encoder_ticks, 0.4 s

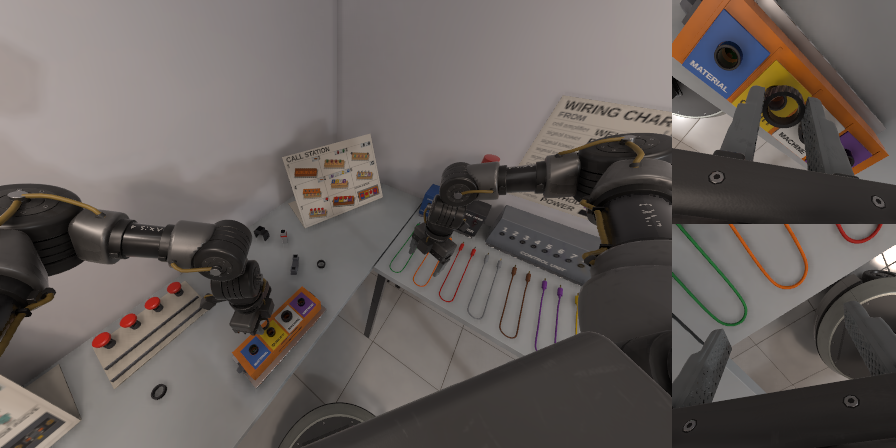R joints 96 56 -119 108 -66 -4 35, 451 -411 871, 0 0 -100, -97 -25 0, 89. L joints 90 11 -113 114 -69 -9 78, 408 90 865, 0 1 -100, 91 -41 0, 31. Torso joints 762. Base. Camera 128 -25 1460, 67 -20 -71, -29 -96 0
3136,2688,689,3277,1300,1999,2449,89,3073,2170,766,3350,1258,1943,2932,31,762,0,0,2048

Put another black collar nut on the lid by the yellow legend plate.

3136,2688,690,3276,1300,2000,2449,90,3033,2153,783,3341,1234,1916,3235,0,762,0,0,2048
